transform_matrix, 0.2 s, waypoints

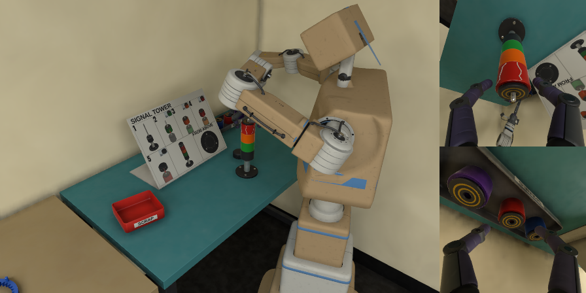R 552 -533 77, 41 13 -90, -28 96 0, 77, tips 0 -47 146, 0 47 146. L 342 -115 224, 16 -40 -90, 92 38 0, 69, tips 0 43 146, 0 -43 147. Base. Camera 22 1102 871, 29 -81 -51, -94 -33 -1
right matrix: -0.866 -0.282 0.413 0.552 -0.253 0.959 0.126 -0.533 -0.432 0.005 -0.902 0.077; gripper: 0.077; thumb: 0.000 -0.047 0.146; index: 0.000 0.047 0.146
left matrix: -0.344 0.924 0.164 0.342 0.834 0.381 -0.399 -0.115 -0.431 -0.001 -0.902 0.224; gripper: 0.069; thumb: 0.000 0.043 0.146; index: 0.000 -0.043 0.147
base: 0.000 0.000 0.000

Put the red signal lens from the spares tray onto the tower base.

right matrix: -0.865 -0.282 0.415 0.559 -0.253 0.959 0.123 -0.535 -0.433 0.002 -0.902 0.047; gripper: 0.078
left matrix: -0.359 0.918 0.170 0.343 0.828 0.397 -0.395 -0.114 -0.430 -0.002 -0.903 0.224; gripper: 0.054; thumb: 0.000 0.033 0.146; index: 0.000 -0.032 0.147
